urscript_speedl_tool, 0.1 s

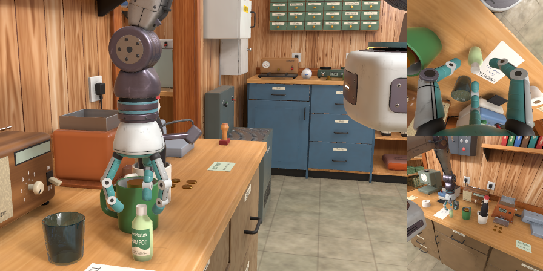R -96 242 691, 0 100 0, -15 0 -99, 53, tips 0 -33 123, 29 17 123, -29 17 123. Camera 1194, 0 20 98, 100 0 0

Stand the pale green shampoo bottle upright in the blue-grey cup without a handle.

speedl(in_tool([0.000, -0.003, 0.043, 0.00, 0.00, 0.00]), a=5)
rq_move(164)
set_thumb([0.000, 0.015, -0.001])
set_index([-0.014, -0.010, -0.001])
set_middle([0.014, -0.010, -0.001])
